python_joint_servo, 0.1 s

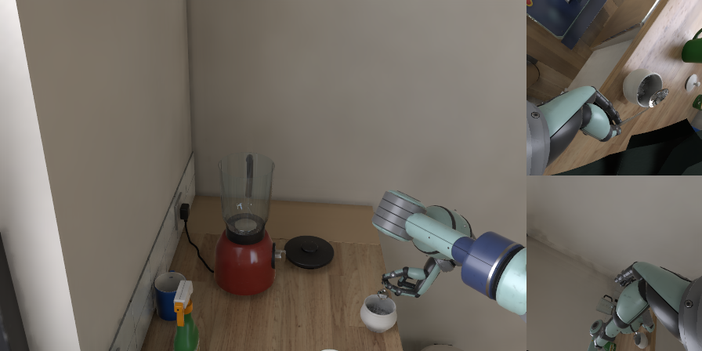R joints 42 24 0 129 -91 71 -89, 422 -81 1398, -30 95 8, 95 31 -8, 96, tips 15 -12 123, 21 106 124, 4 106 125, -13 107 122. L joints 87 41 -120 100 62 -104 -45, 473 401 976, 19 98 -11, 32 4 95, 0, tips 15 -41 124, 23 -53 125, 6 -53 125, -10 -43 56. Torso joints 507. Camera -649 676 1876, 88 5 -48, 7 -100 3
right.servo_j([0.740, 0.416, 0.000, 2.255, -1.584, 1.245, -1.558])
right.gripper.move(0.096)
right.move_thumb(0.015, -0.012, 0.123)
right.move_index(0.021, 0.106, 0.124)
right.move_middle(0.004, 0.106, 0.125)
right.move_ring(-0.013, 0.107, 0.122)
left.servo_j([1.515, 0.713, -2.096, 1.740, 1.075, -1.814, -0.788])
left.gripper.move(0.000)
left.move_thumb(0.015, -0.041, 0.124)
left.move_index(0.023, -0.053, 0.125)
left.move_middle(0.006, -0.053, 0.125)
left.move_ring(-0.010, -0.043, 0.056)
torso.move(0.507)

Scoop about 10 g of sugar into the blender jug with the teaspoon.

right.servo_j([0.741, 0.415, 0.000, 2.258, -1.585, 1.245, -1.556])
left.servo_j([1.549, 0.748, -2.099, 1.783, 1.063, -1.822, -0.820])
left.move_thumb(0.017, -0.056, 0.118)
left.move_index(0.022, -0.045, 0.122)
left.move_middle(0.005, -0.047, 0.122)
left.move_ring(-0.010, -0.042, 0.056)
